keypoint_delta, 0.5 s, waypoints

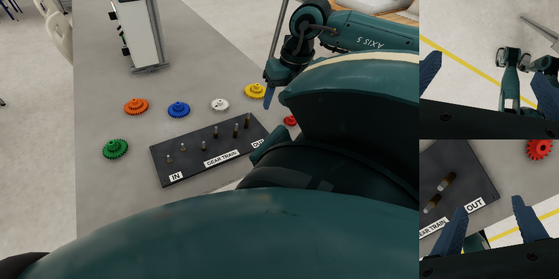R 190 345 402, -1 100 0, 99 1 13, 55. L -490 136 -97, 0 100 0, 67 0 74, 110. Base. Head -48 52. Camera 474, 0 78 62, 100 0 0

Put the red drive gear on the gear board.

R582540541502500511503499491 L500500500 B500500500
